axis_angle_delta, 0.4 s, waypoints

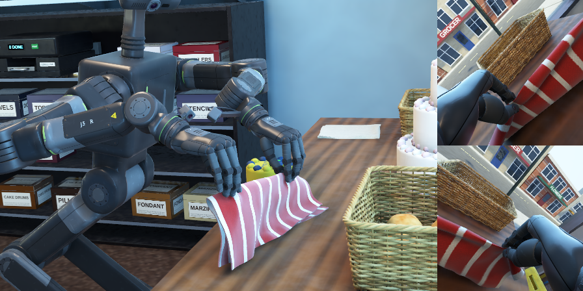R 501 -527 947, 40 -8 -91, 90 -17 40, 0, tips 15 42 124, 23 52 126, 4 49 126, -13 47 122, -27 49 109. L 544 -286 902, 24 -10 -97, -89 37 -26, 0, tips 17 -39 124, 22 -53 127, 8 -51 126, -13 -47 121, -28 -49 109. Camera 900 -1663 1315, -34 91 -23, 94 33 -6

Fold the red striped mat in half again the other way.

right position: 0.0 -0.1 0.8; rotation: -0.67 -0.41 0.62 0.2; gripper: 0.0; thumb: 0.7 4.5 -2.9; index: -0.5 -2.9 -1.5; middle: 0.2 -1.4 -0.8; ring: 0.0 0.0 0.0; little: 0.0 0.0 0.0
left position: 0.1 0.2 1.0; rotation: 0.98 0.17 0.11 0.3; gripper: 0.0; thumb: 0.5 -4.4 -2.7; index: -0.3 3.0 -1.5; middle: -0.2 1.3 -0.8; ring: 0.0 0.0 0.0; little: 0.0 0.0 0.0
